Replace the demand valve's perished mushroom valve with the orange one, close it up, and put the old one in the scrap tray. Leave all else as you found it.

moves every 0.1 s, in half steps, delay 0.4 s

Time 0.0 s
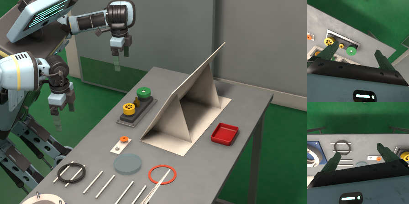C534 R413759612501600500525499597110e343696581 L460753700500600500525500597110e457731769

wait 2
R500500498
R497498494500502500500
R494498489500506498500
R493496485500508498500
R491496483500508498500e482502499
R490496481502510498500e478502500
R488496478502512498500e475508497
R485496474502512498500e472512493
R483496475502514498500e468516492
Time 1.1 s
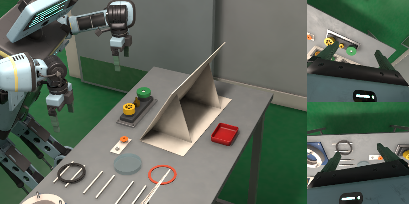C534 R412758610501600500528499596110e340697581 L459753700500600500525500597110e457731769

R481498473502514498500e466516494
R479500474504514497500e464520493
R479500474504516497500e464524491
R479504474504516497500e466528490
R477506476506516497500e466530492
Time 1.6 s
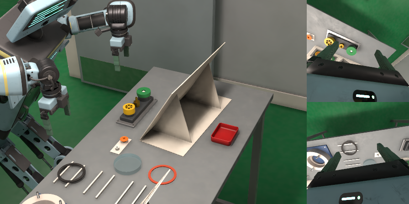C534 R408757604504600502539497592110e333700579 L460753700500600500525500597110e457731769

R477508478507516497500e466536490
R480510479508516498500e471536489
R481512483508516498500e476538490
R483514487508514498500e478542490
R486516490510512498500e482544489
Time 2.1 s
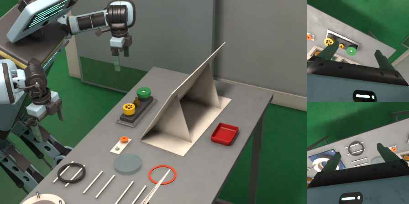C534 R402758596508599506553491584110e321710576 L460753700500600500525500597110e457731769

R489518494510510500500e487548486
R491520498508508500500e495546487
R494522503508506500500e497550486
R499520506508506500500e504546487
R503518507508504500500e510542488
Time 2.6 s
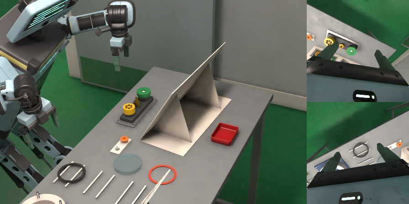C534 R397762592512598514564482575110e315722573 L459753700500600500525500597110e457731769

R504518511508502500500e514546487
R509516515507502503500e520542486
R511514514505500503500e528532488
R513514516503498504500e524532487
R514510518500496502500e530526488
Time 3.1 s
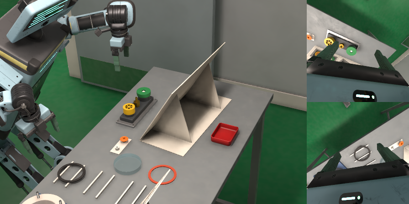C534 R396767593512597520567477570110e316732571 L459753700500600500525500597110e457731769

R514508520500496502500e532520488
R514506518499496504500e533516492
R516502517497496505500
R515500515494496503500
R513500514494496503500e532502496
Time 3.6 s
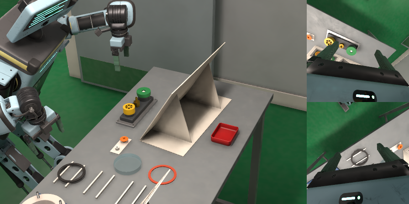C534 R400771598510596524567476570110e324742567 L459753700500600500525500597110e457731769

R513498514493496503500
R512498512491496504500
R512496510490496502500
R510494508490498502500
R507494507490498502500
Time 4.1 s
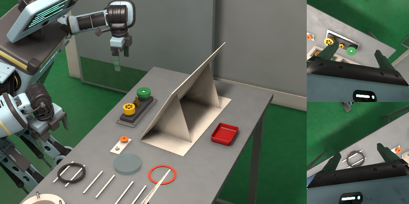C534 R403771602506598522565480573110e332744565 L460753700500600500525500597110e457731769

R507492507490498502500
R507492505490498502500
R506494501490498502500
R506494501492500502500
R504494501492500502500
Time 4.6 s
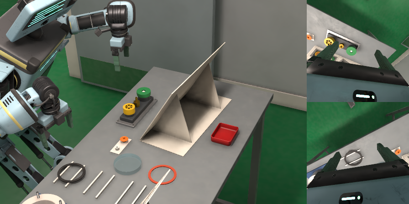C534 R406770604502599512564490576110e344746564 L459753700500600500525500597110e457731769

R502494500492500502500
R502496500494500501500
R502496500496500501500
hold
R500498500498500500500
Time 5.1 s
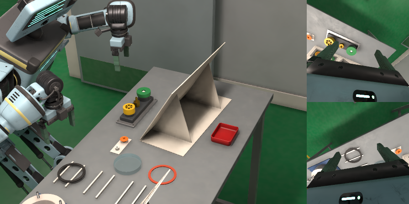C534 R408768605500600504563497577110e349746565 L460753700500600500525500597110e457731769

hold
hold
L505512464500502500460e495480476
L512524426500502500460e489460453
L517532407500502500460e483452434
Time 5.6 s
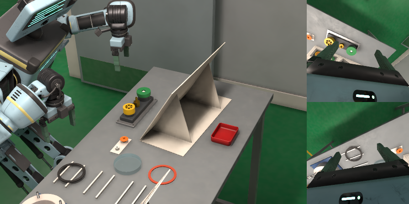C534 R408767605500600500563500577110e352746565 L459753700500600500525500597110e457731769

L520536401500504500473e479462421
L520542401e478486408
L518546403498502498500
L513552420498504498500
L509554443
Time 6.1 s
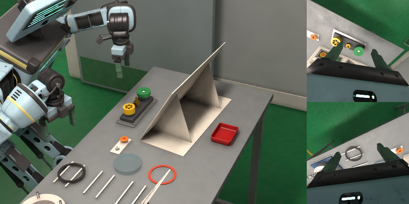C534 R408767605500600500563500578110e352746565 L462758684499600501527500596072e453722755

L507534470
L502510489
hold
hold
L502532500
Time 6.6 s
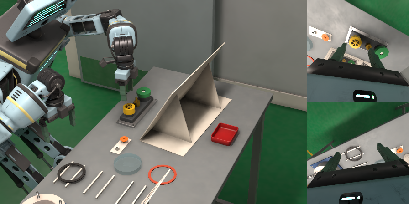C534 R408768605500600500563500578110e352746565 L466771663499600500529500596067e449727737

L502562500
R502500500 L500564500
L500544500
L500530500
L500518500
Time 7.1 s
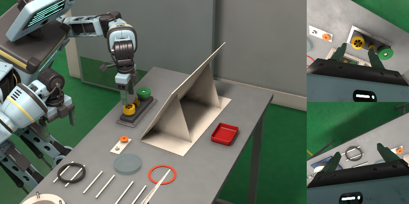C534 R408767605500600500563500578110e352746565 L466774662500600500529500596067e449729737

hold
hold
L500500500
hold
L500500500500500500460
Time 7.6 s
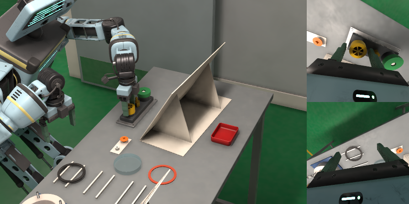C534 R408767605500600500563500578110e352746565 L466786662500600500529500596067e450735737

L500500500500500500460
L500500500500500500460
L500500500500500500490
L500500500500500500490
L500500500500500500490
hold
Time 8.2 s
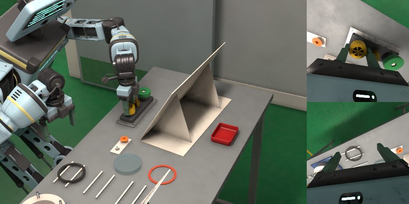C534 R408767605500600500563500578110e352746565 L466786662500600500529500596047e450735737

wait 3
R523500524500500500460e533496504 L500484500
R548500550500500500460e567488510 L500464502
R563500565500500500460e585476518 L504444511
R568502570500500498460e584464525 L511440526
R571500572500500498460e581454529 L523454555
R570500570500500500460 L532474581
R571502572500500500471 L538490594
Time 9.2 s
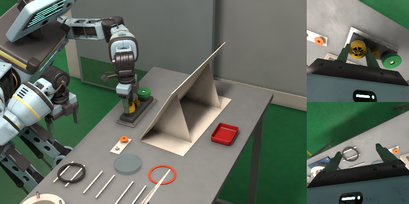C534 R414767610500600500563500578096e359745566 L466782662500600500529500596047e450733737

R571502574 L539498596
R571500572 L539500596
R569500572 L537500597
R570502570 L536500595
R571504572 L536500591
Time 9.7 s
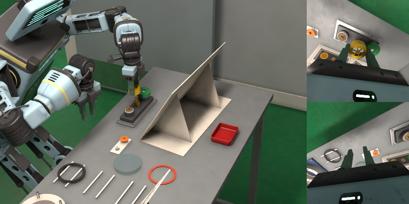C534 R433768629499600500563501577024e384737576 L473772679500600499529501596047e454728753

R570510570 L531500578e495498560
R566516569 L526500560
R553524555 L512498532
R540532539e517466537 L504500509502500500500e497500507
R522524520502500498500 L500500500
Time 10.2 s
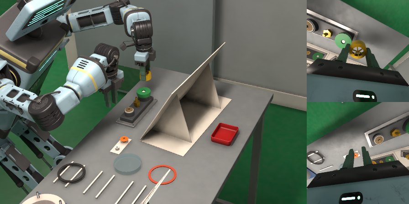C534 R453768649499600500563501577024e405735593 L483772705500600499529501596047e456730776

R507504505
hold
hold
R499520496
R499540494
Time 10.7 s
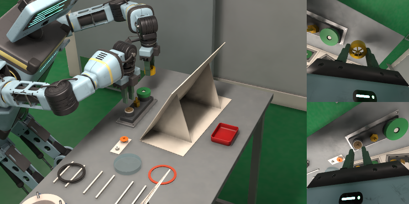C534 R466774662500600500563500577024e414732607 L487772714500600500529500596047e455729782

R499540496
R500532498
R498522500
R500514500
R500506500
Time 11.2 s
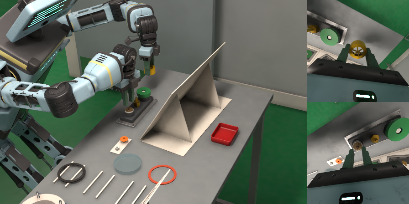C534 R466780662500600500563500577024e414735605 L487772714500600500529500596047e455729782

hold
hold
hold
R500500500500500500476
hold
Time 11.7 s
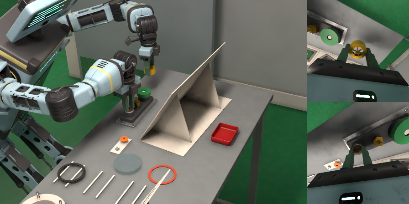C534 R466784662500600500563500577024e414737605 L487772714500600500529500596047e455729782

hold
hold
hold
hold
R500484500
R499470496
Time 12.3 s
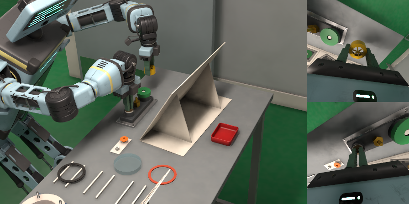C534 R466784662500600500563500577007e414737605 L487772714500600500529500596047e455729782

R495460474
R490462447
R485476421e462488448
R482494406e451494438
R481504400
R479504400
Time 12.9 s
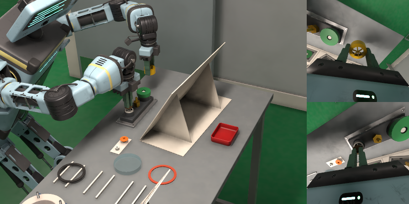C534 R465777658500600500563500577007e411734601 L487772714500600500529500596047e455729782

R478506398
R479508402
R484514417
R488520439
R494516467
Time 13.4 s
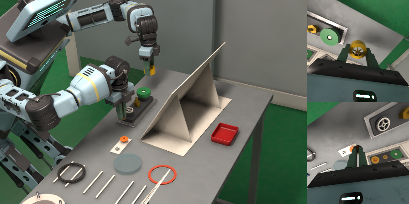C534 R459776632500600500563499577007e397735585 L487772714500600500529500596047e455729782

hold
hold
hold
R500526500e495504497
R500552502e497514496
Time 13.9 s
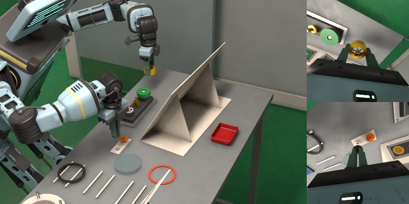C534 R456780615500600500563500577007e389738579 L487772714500600500529500596047e455729782

R500550500
R500536500
R500522500
R498520500
R500516500
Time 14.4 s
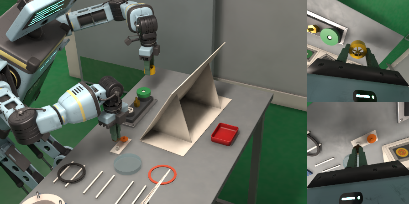C534 R456785615500600500563500577007e389740578 L487772714500600500529500596047e455729782

R500512500
R500506500
hold
hold
R500500500500500500516
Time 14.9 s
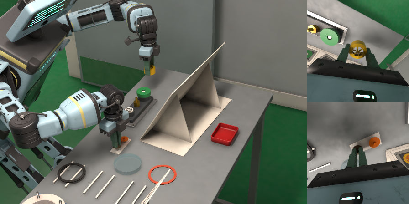C534 R456792615500600500563500577007e388743578 L487772714500600500529500596047e455729782

hold
hold
hold
hold
hold
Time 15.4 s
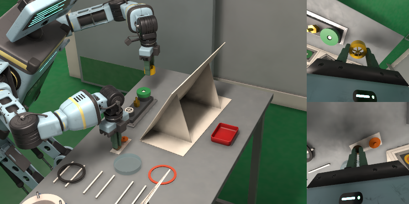C534 R456793615500600500563500577022e388743578 L487772714500600500529500596047e455729782

R503488504
R506468511
R513464528
R523480546
R526502550
R520518539e529502523
R510526522e514506511
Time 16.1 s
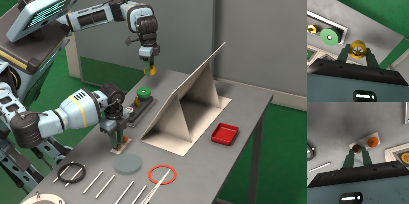C534 R456790616500600500563500577023e389742579 L487772714500600500529500596047e455729782

R503524507e505508503
R500518500
R500510500
hold
hold
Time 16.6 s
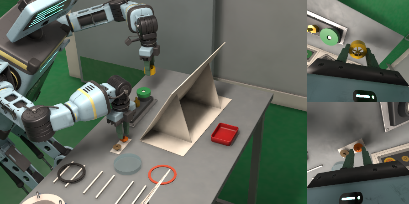C534 R462791626500600500563500577023e397742585 L487772714500600500529500596047e455729782

hold
R500498500500500500476
hold
hold
hold
hold
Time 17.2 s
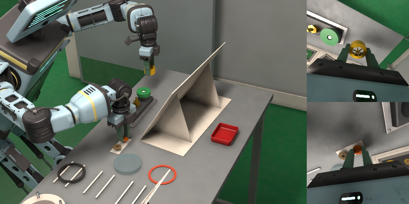C534 R462793627500600500563500577023e397743584 L487772714500600500529500596047e455729782

hold
R500484500
R500464500
R501442504
R502428512
R504422532
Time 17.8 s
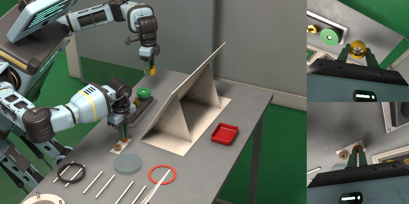C534 R462793627500600500563500577007e397742585 L487772714500600500529500596047e455730782

R504430554e527460534
R508452574e535462544
R511476588
R510494594
R509498592
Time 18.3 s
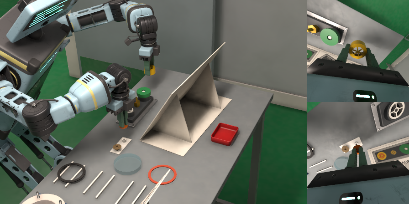C534 R462777630500600500563500577007e399736587 L487772714500600500529500596047e455729782

R507502578
R505502560
R504502532
R502502510
R500500500
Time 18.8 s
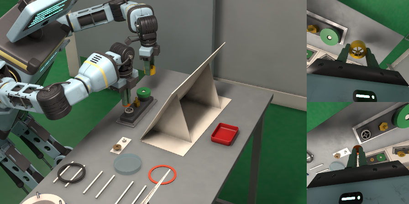C534 R465770653500600500563500577007e410730601 L487772714500600500529500596047e455729782

hold
R500504500
R500526500
R498548498e498518490
R498550498
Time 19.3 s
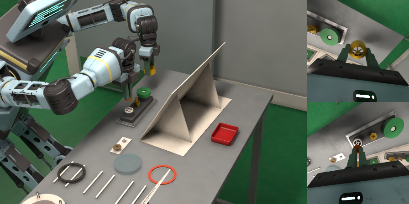C534 R466770662500600500563500577007e414730607 L487772714500600500529500596047e455729782

R500536500
R500526500
R500518500
R500516500
R500512500
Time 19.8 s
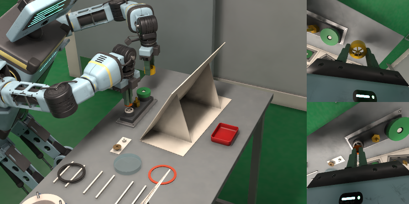C534 R466779662500600500563500577007e414735605 L487772714500600500529500596047e455729782

R500506500
hold
hold
R500502500500500500516
hold
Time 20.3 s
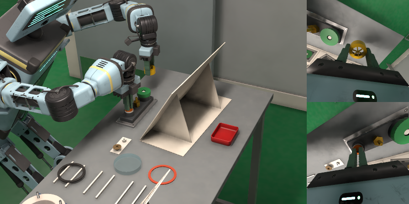C534 R466784662500600500563500577007e414737605 L487772714500600500529500596047e455729782

hold
hold
hold
hold
R500488498
R498466492
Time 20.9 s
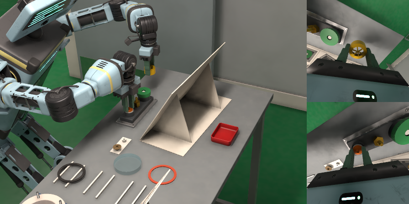C534 R466784662500600500563500577023e414737605 L487772714500600500529500596047e455729782

R495460472 L495500485
R488474439 L483500456
R484488416e461498444 L472500430
R482498408e454498440 L468500417
R482504408e450500442 L465500415
R482504408 L465500415
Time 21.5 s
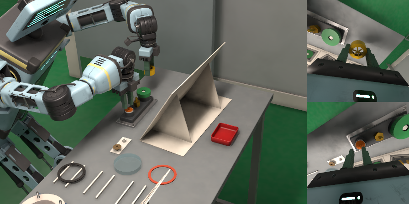C534 R464777655500600500563500577023e411734600 L485772710500600500529500596047e456729779

R480504408 L465500413
R480510408 L465502411
R485518419 L465500413
R488528439 L466500417
R493528463 L470502426
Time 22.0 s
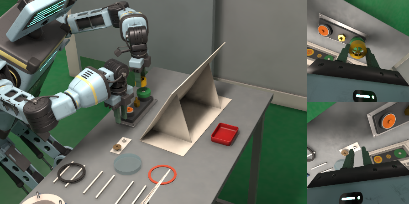C534 R459778632501600500563499577023e400735588 L477772688500600500529500596047e456728763

R497514484 L476508439
L484510460
L495506483
hold
hold
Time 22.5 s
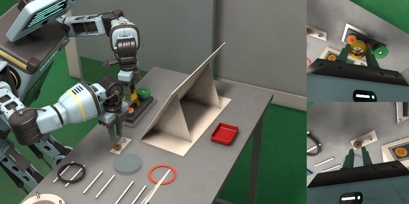C534 R456783615500600500563500577023e389739578 L467773664500600501529500596047e450728738

hold
R500518500 L500520500
R500536500 L500540500
R500540500 L500544500
R500532500e495506497 L500534500
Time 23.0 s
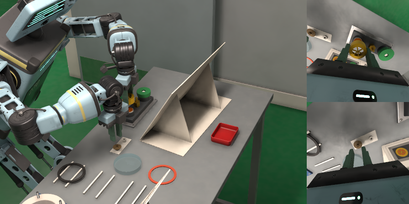C534 R456783615500600500563500577023e389739578 L466774662500600500529500596047e449729736

R500522500 L500526500
R500514500 L500522502
L500520500
R500502500 L500520500
hold
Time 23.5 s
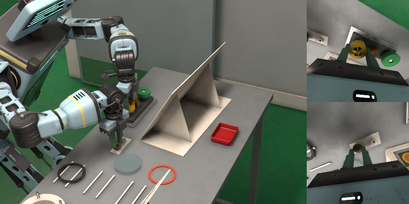C534 R456792615500600500563500577023e388742578 L466783662500600500529500596047e450733737

L500510500
hold
hold
R500502500500500500476 L500504500
L500498500
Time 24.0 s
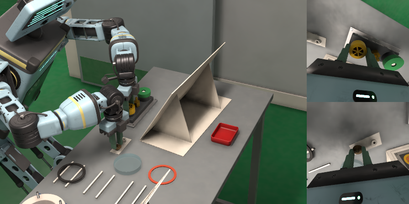C534 R456793615500600500563500577023e388743578 L466786662500600500529500596047e450735737

hold
hold
R500498500
hold
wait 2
R500488500 L500500500500500500533
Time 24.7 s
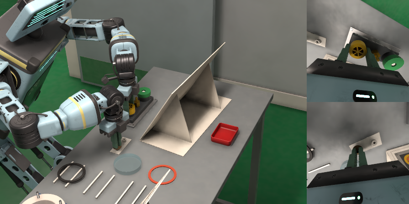C534 R456793615500600500563500577007e388743578 L466786662500600500529500596047e450735737

R502472498
R505462495502498498500
R513458491503496493500 L500496500
R530460476503494485500 L501472506
R548468464504492479500 L501442514
R559478456506490477500 L500432543
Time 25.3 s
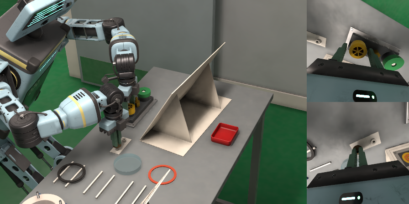C534 R456790615501600500563500577007e388742578 L466786662500600500529500596071e451735737

R564488451508490476500 L499444571500496500500
R566492449507490474500e495504497 L500462594500490500500e520472596
R564494449505490475500e502504500 L499476602502486500500
R564492449505490475500e502508502 L498482604502484502500
R566492449505490475500 L496484607500484502500
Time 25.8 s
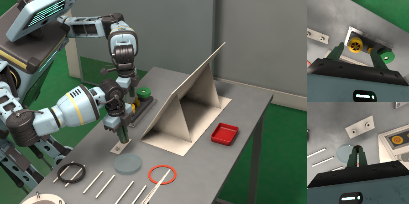C534 R467780606517598505556486582007e387741577 L466775668500600500529500596080e452729746

R566490451505490475500 L498484606500486502500
R564492453506490477500 L498484606500486502500
R560492454506490477500 L498486604500484502500
R557492457505490475500 L497486600502484500500e479494592
R552492462507490474500 L497486588502484500500
